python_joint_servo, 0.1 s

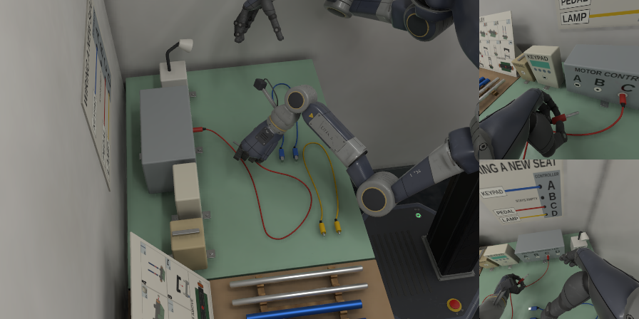R joints 54 75 -40 96 71 -102 66, 517 -259 321, 5 61 -79, 88 -41 -26, 96, tips 15 -12 123, 21 106 124, 4 106 125, -13 107 122, -28 104 102. L joints -15 48 -39 72 -6 -90 100, 585 -72 86, 24 -36 -90, -74 -67 8, 2, tips 17 -34 106, 18 -57 108, 7 -44 64, -10 -41 57, -22 -41 51. Torso joints 529. Base. Camera 718 954 1306, -7 -63 -77, -99 14 -2
right.servo_j([0.948, 1.301, -0.699, 1.675, 1.236, -1.772, 1.155])
right.gripper.move(0.096)
right.move_thumb(0.015, -0.012, 0.123)
right.move_index(0.021, 0.106, 0.124)
right.move_middle(0.004, 0.106, 0.125)
right.move_ring(-0.013, 0.107, 0.122)
right.move_little(-0.028, 0.104, 0.102)
left.servo_j([-0.257, 0.832, -0.682, 1.263, -0.102, -1.570, 1.740])
left.gripper.move(0.002)
left.move_thumb(0.017, -0.034, 0.106)
left.move_index(0.018, -0.057, 0.108)
left.move_middle(0.007, -0.044, 0.064)
left.move_ring(-0.010, -0.041, 0.057)
left.move_little(-0.022, -0.041, 0.051)
torso.move(0.529)
base.move(0.000, 0.000, 0.000)

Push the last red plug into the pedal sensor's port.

left.servo_j([-0.160, 0.798, -0.658, 1.319, -0.131, -1.637, 1.757])
left.gripper.move(0.000)
left.move_thumb(0.018, -0.044, 0.101)
left.move_index(0.020, -0.047, 0.102)
left.move_middle(0.007, -0.045, 0.063)
left.move_ring(-0.011, -0.042, 0.056)
left.move_little(-0.022, -0.042, 0.051)
